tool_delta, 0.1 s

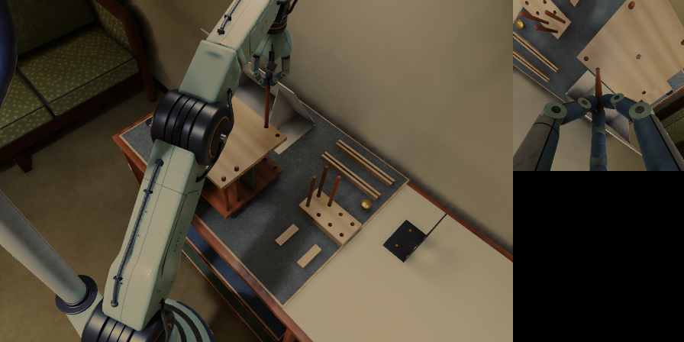R 32 645 705, -2 100 1, -85 -2 52, 7, tips 0 -10 147, 11 5 148, -10 6 148. Base. Camera 1876, 0 83 56, 100 0 0

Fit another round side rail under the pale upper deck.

R500500507500500500493t500508496i486494492m514494492
